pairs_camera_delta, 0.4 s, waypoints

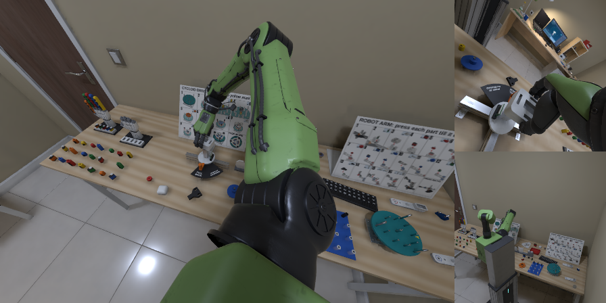R -107 -50 696, -20 59 78, -43 67 -61, 53, tips 15 12 124, 24 80 126, 6 80 125, -10 44 56. Base. Head -58 50. Camera 669, 0 -64 -77

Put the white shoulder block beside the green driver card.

position x=+4 y=+18 z=+7 rotation rx=+0.7 ry=-2.8 rz=-8.5 grip=-15 thumb thumb_x=+1 thumb_y=+12 thumb_z=-1 index index_x=-1 index_y=-7 index_z=+0 middle middle_x=+0 middle_y=-5 middle_z=-1 ring ring_x=+0 ring_y=-1 ring_z=+0 | base forward=+0 left=+0 turn_left=+0.0
